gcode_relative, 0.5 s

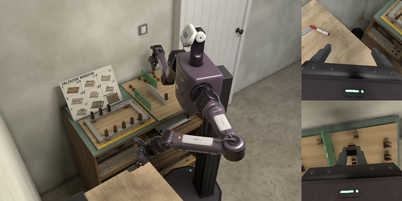R 79 -806 125, 8 -32 -94, -96 -28 2, 23. L 473 272 266, 56 -32 -77, -50 -87 0, 110. Base. Camera 599 1207 1425, -18 -76 -63, -97 25 -2

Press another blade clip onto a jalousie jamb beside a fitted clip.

T1 G91 G1 X110.0 Y56.8 Z49.1 A-7.4 B-8.9 C-21.0 S0.4
T2 G91 G1 X0.3 Y1.2 Z-0.4
